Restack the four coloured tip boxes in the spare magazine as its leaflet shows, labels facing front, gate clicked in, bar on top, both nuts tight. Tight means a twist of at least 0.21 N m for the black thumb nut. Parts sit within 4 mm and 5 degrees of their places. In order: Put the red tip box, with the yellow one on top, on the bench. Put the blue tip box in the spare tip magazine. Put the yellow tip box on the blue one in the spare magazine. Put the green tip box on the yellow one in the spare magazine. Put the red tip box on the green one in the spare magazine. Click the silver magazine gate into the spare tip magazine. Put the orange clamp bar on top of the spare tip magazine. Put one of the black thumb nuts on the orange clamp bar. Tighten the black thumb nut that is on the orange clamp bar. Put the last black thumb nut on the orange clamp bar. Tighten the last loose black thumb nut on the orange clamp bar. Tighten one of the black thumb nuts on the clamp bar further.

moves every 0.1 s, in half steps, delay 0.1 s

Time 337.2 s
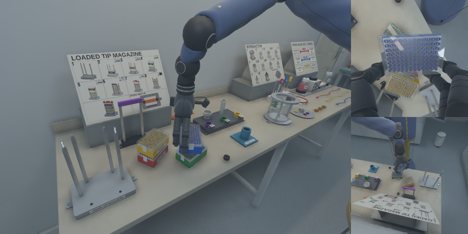C530 R514602386500600500491500400101t500437677i515575677m485545678e600472440

R475486442500462500500
R473488440500460500500e459486464
R470490437500460500500e457486462
R470490435500462500500e455488461
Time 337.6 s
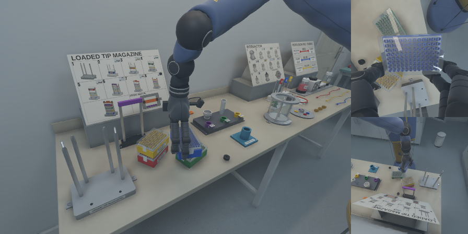C530 R507599373500600500523500403101t500437677i515575677m485545678e589468431

R468494435500462502500e453492461
R466498436500462502500e452496459
R463500434500460500500e448500456
R463504434500460500500e447502454
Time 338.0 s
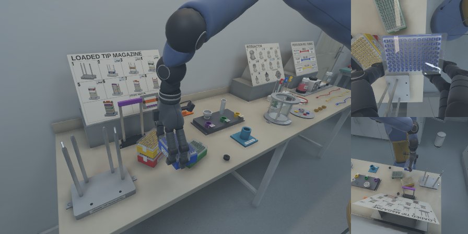C530 R501599361499600500546501411101t500437677i515575677m485545678e581466424

R461506435498460500500e449502454
R462510439498462500500
R461510441500462502500
R459514443500462502500
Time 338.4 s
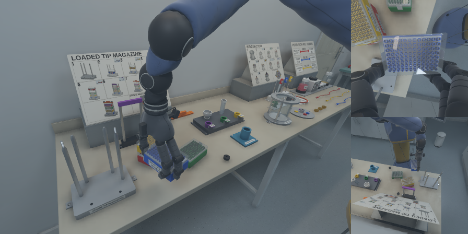C530 R492602347499600499572500431101t500437677i515575677m485545678e568466411

R460516445500460502500
R458516450500460500500e454508449
R457518454500460502500e456506446
R458518458500462502500
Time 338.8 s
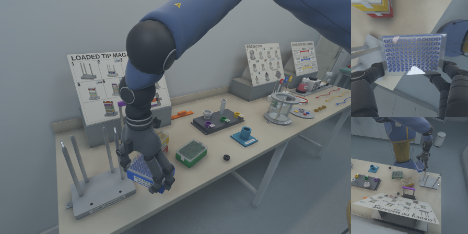C530 R484605338500600499587500451101t500437677i515575677m485545678e560467403

R459520462500462502500
R460522466500462502500
R461524472500460500500
R460522476500460502500
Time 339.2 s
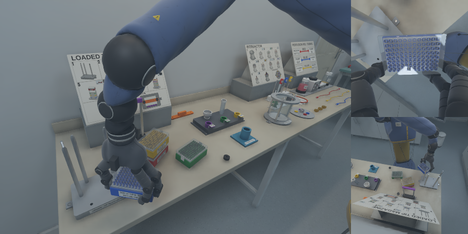C530 R474611330500600499598500481101t500437677i515575677m485545678e551469390

R461522480500462502500
R464522485500462502500
R465520491500460502500e477510462
R468518493500460502500e480506463
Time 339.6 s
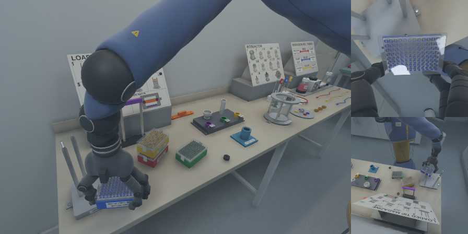C530 R467615327500600499600500506101t500437677i515575677m485545678e546471385

R471516496500462502500
R475516499500462502500
R480514502500466502500
R486510503500472500500e489518494
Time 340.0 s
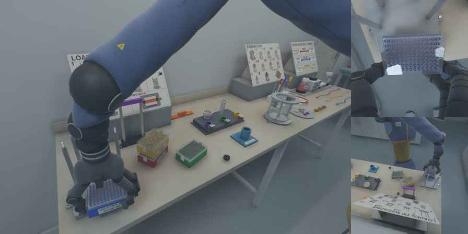C530 R461620327500600499594501534101t500437677i515575677m485545678e543472378

R488506503500484500500e489528506
R489506504500494502500e488532513
R493504504e491522508
Rt500520499i500466501
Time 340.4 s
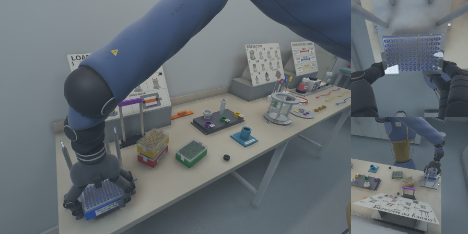C530 R458622329500600498590501543101t500437677i515575677m485545678e541476378

R502498498
hold
R502498498502500500500
R499502504
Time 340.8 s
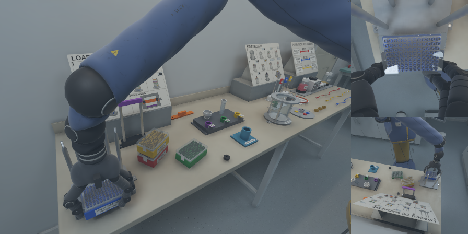C530 R458622329499600499590501543101t500437676i515575677m485545678e541477379

R494506511504500499500
R492510518504500501500e490520500
R490510521504500501500e490528508
R484506532i500465501e492534520
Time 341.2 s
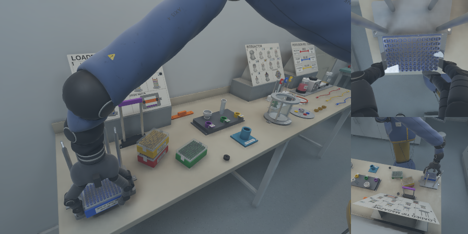C530 R457624332499600501590500543101t500437676i515575677m485545678e540479379

R478502542502500500500e494530518
R475500544
R475502538
R483504526
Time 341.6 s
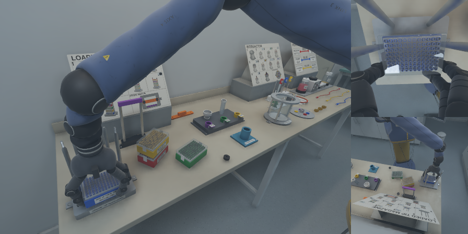C530 R452625341500600501590499544101t500437676i515575677m485545678e539483382

R493506514
hold
R500500498
hold
hold
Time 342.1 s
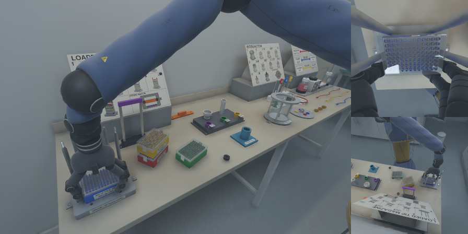C530 R450626343500600502590500543101t500437676i515575677m485545678e539484383

R500498498t500515500i500475502
Rt500505500i500491501
R502496498t500499500i500501500m500501500
R502494498t500498500i500502500m500503500
R502492498t500497500i500503500m500504500
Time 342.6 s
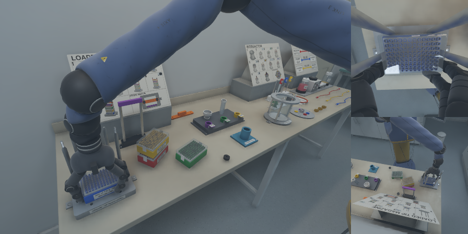C530 R450626343500600502590500543104t500435676i515577676m485545678e539484383

R503492495t500496500i500503500m500505500
R510494481t500489500i500509501m500520500
R519494465t500486501i500512501m500528500
R531492444t500487501i500509501m500529500
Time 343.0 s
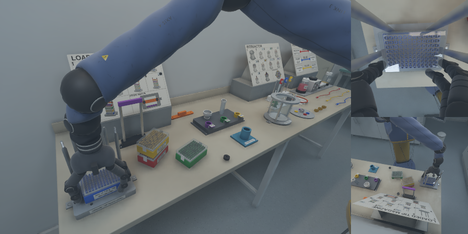C530 R452625341499600502590500544123t500427676i515585677m485559679e540483383

R541488434m500519499
R538488439t500495500i500499501
R530488459t500496499i500497500
R532480479500494498500t500499500i500495501
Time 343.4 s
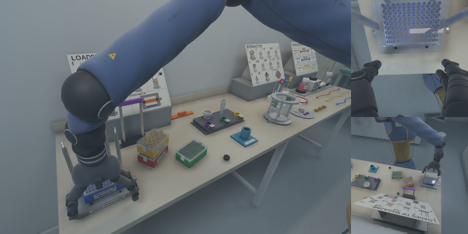C530 R459623329499600502590500543149t500415677i515590678m485583678e540480381

R540466497500488498500i500494500e523466511
R555446511500482500500t500501500e538448525
R563434519498478498500e550440534
R558432532498476498500e553442538
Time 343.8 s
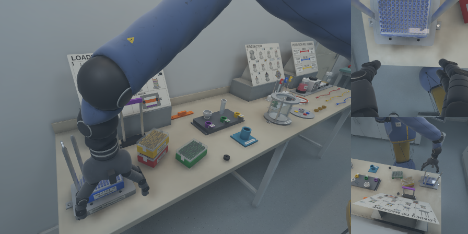C530 R470613330499600502584500554146t500415677i515584678m485583678e548470386

R546440543500478498500
R535454556500480498500
R529466567500482498500
R527474586500482498500
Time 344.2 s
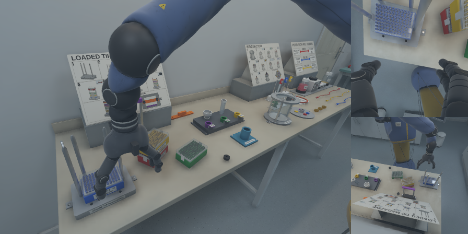C530 R477604340499600501576500565146t500415677i515584678m485583678e557462392

R528480602500482498500
R530488610500484498500e549502567
R530494610500484498500e548524582
R532502610502486498500e549546594
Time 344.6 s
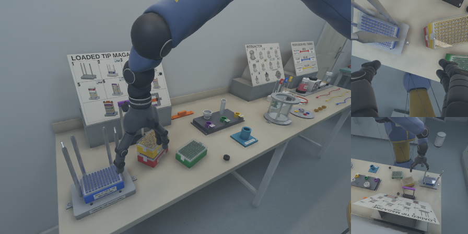C530 R483601361499600500568501574146t500415677i515584678m485583678e568458404

R532506610502486500500e550544588
R533508603502486500500e551546583
R532506591502486500500e547536568
R526508566502490500500
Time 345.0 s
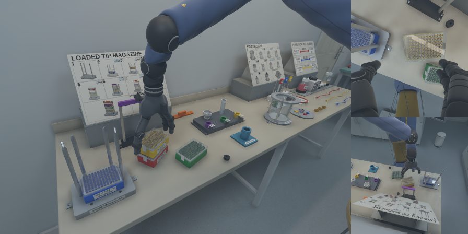C530 R491603386499600500558501581146t500415677i515584678m485583678e582468426

R517508541
R508504517
hold
hold
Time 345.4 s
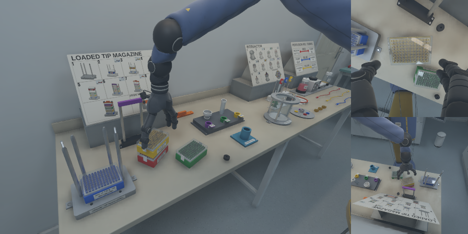C530 R493604392500600500556500583146t500415677i515584678m485583678e585469429

hold
R502512498
R503526497500500498500t500502500i500497500m500498500e489534515
R503546497t500503501i500497501m500497501
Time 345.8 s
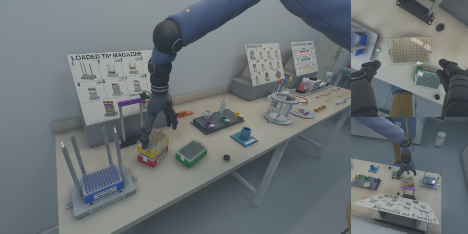C530 R493607392500600500557500582145t500416677i515583678m485583678e584472430

R500556498t500502500i500497500m500497500
R501552496t500502501i500498501m500498501
R501534496t500507502i500494501m500495501
R501514496t500501500i500499500m500499500
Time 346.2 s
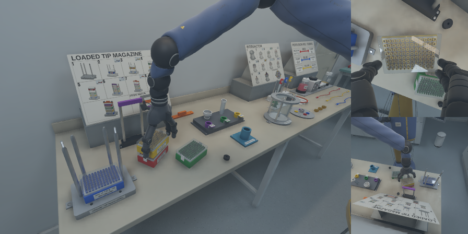C530 R493618392501600500557500582137t500420678i515579679m485579679e581479432

R502502498t500504500i500497500m500497500
Rt500498499i500501499m500502499
Rt500505501i500496501m500497501
Rt500504499i500495499m500495499
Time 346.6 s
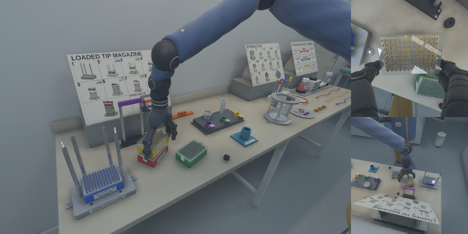C530 R493618392501600500557500582134t500421678i515577679m485578679e581479432

Rt500510499i500490499m500490499
Rm500491499
Rt500504501i500497501m500498501
Rt500511502i500491502m500494502
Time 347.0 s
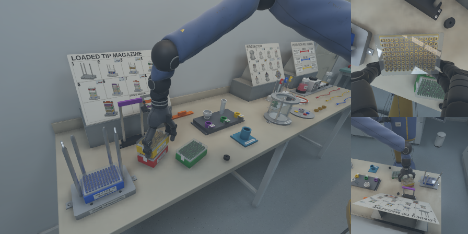C530 R493618392501600500557500582118t500429677i515571678m485568678e581479432

Rt500519502i500484503m500488502
Ri500484502
Rt500519500i500478501m500489500
Rt500516499m500495499
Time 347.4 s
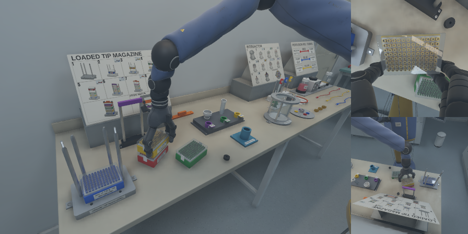C530 R493618392501600500557500582109t500434678i515573678m485557680e581479432

Rt500513499i500481500m500499499
Rt500508500i500483501m500504499
Rt500504500i500486501m500507499
Rt500510501i500479502m500502500
Rt500518500i500474501m500494500
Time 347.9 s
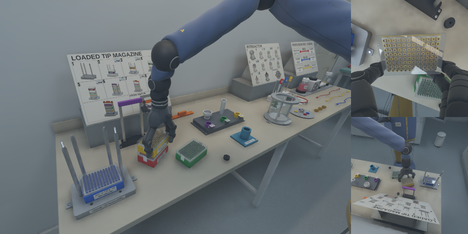C530 R493618392501600500557500582109t500433677i515573677m485557679e581479432

R501492496t500519500
R501482496t500523499i500470500m500490499
R503474485500502500500t500523499i500469500
R505472468500504500500
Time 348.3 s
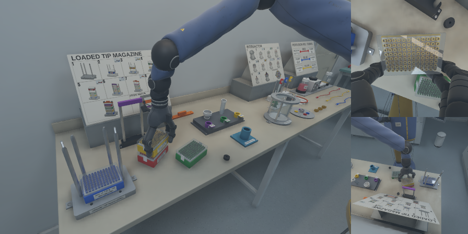C530 R493617392501600500557500582104t500435677i515573677m485549678e582478432

R506470443500508500500
R507468421500512500500
R506468403502516500500
R502470395502516500500e465486462
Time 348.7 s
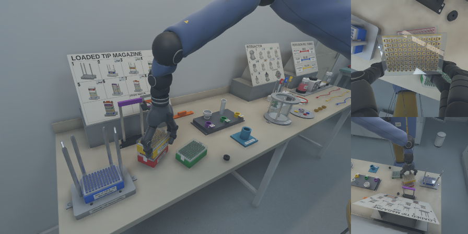C530 R495611379500600500562500578102t500436676i515574677m485547678e578475428

R496474395500514500500e460488457
R492476395498514500500e458494456
R485480403500514500500
R476484409500514500500
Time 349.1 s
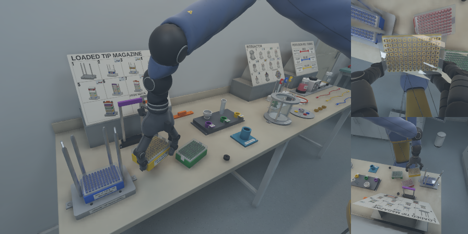C530 R494606361500600500570500572102t500436676i515574677m485547678e572472421

R468488419500514500500
R459494425498514500500
R451498433498514500500e448516450
R445502442500514500500e447516446
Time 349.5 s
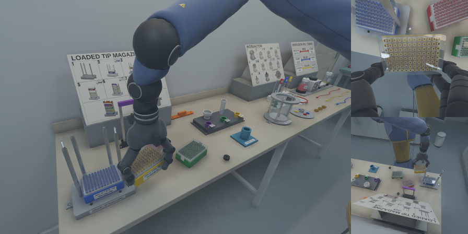C530 R486604342501600500577499563102t500436676i515574677m485547678e559474407

R434504451500516500500e447522444
R424510459500516502500e447530446
R420516468500518502500e448536448
R417518477500518502500e450538449
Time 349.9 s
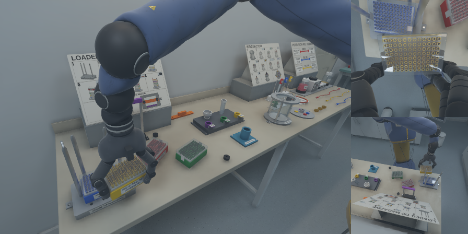C530 R471606333501600500584499554102t500436676i515574677m485547678e548479395

R430518487500518502500e460534457
R448516495500512502500
R471508500500506502500
hold
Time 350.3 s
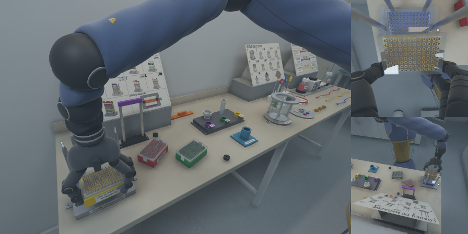C530 R458610331502600500590498544102t500436676i515574677m485547678e542484388

hold
hold
R500498498500500502500
hold
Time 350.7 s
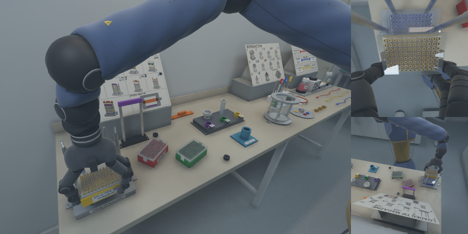C530 R457610331501600500590499544102t500436676i515574677m485547678e542484389

hold
R497502505502502502500
R493504516505502503500
R484504530
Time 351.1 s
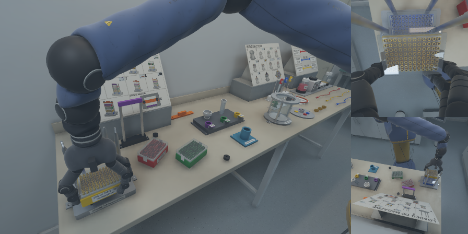C530 R457611331500600500590500544102t500436676i515574677m485547678e542484389

R476502540
R474500542
R476500540
R483502526
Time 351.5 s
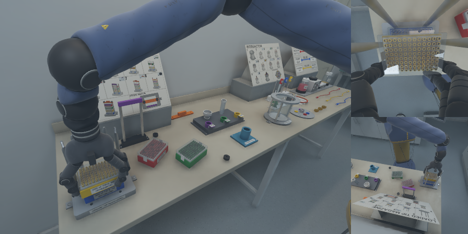C530 R452612340499600502590500543102t500436676i515574677m485547678e542486390

R492506512
R498504502
hold
hold
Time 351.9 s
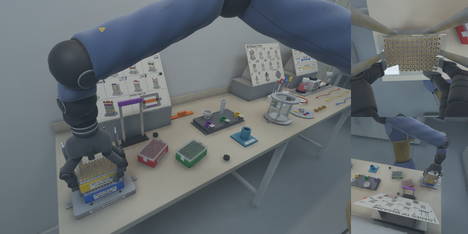C530 R450613343499600502590500543102t500436676i515575677m485547678e542487390

Rt500510500i500483502
R502498498t500501500i500500501
R502496498t500499500i500501500m500502500
R500494498t500498500i500502500m500503500
Rt500496500i500503500m500505500
R503494493t500492500i500506500m500512500
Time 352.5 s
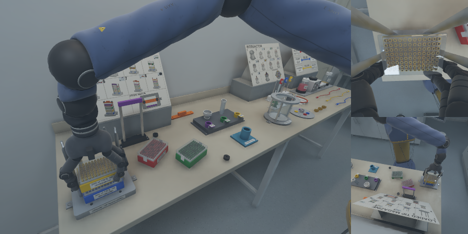C530 R450613343499600502590500543108t500433676i515578677m485550678e542486390

R510492481t500486500i500513501m500524500
R520492467t500487501i500507502m500527500
R531490446t500491501i500505501
R541490432t500495500m500513499
